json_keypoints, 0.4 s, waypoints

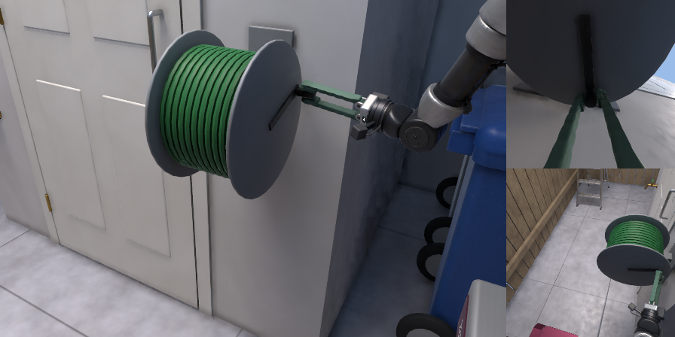R 535 -507 971, 99 -15 7, 1 46 89, 21. Camera 225 338 1253, 41 -78 -47, -88 -48 2
{"arm": {"points": [417.0, -488.6, 962.8, 535.2, -516.0, 952.4, 535.6, -497.2, 989.0]}}

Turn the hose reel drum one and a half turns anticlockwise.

{"arm": {"points": [415.9, -427.4, 1028.3, 534.3, -453.0, 1034.9, 534.6, -421.8, 1052.9]}}
